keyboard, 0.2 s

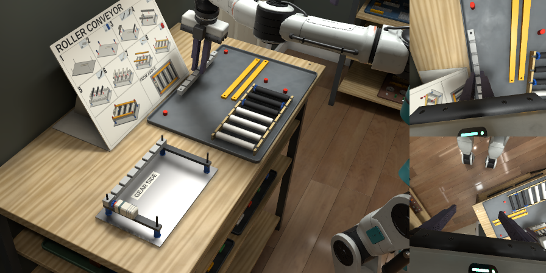R 446 629 1386, 0 100 0, -86 0 -51, 128. L 19 861 1345, -8 100 4, 90 9 -43, 15. Base. Camera 1732, 3 64 76, 100 -4 0

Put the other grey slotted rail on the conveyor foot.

L> a1 r29 s26 x15
